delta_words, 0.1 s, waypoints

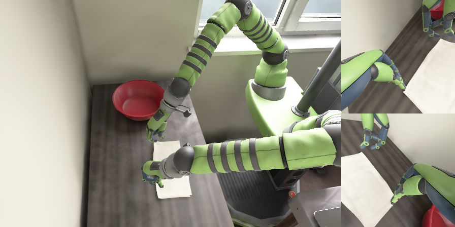R 12 820 616, 7 100 5, -84 8 -54, 7, tips 16 25 147, 15 59 144, 6 34 81. L 9 822 412, 7 100 -3, 94 -8 -34, 7, tips 17 -24 147, 15 -59 144, 6 -34 79. Camera 1703, 5 73 68, 100 -7 0

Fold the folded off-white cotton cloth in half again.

R right 20 near 5 ccw 15 close 1t498499500i500500500m500500500 L right 2 down 2 away 8 cw 15 close 2t499502500i500499500m500500502
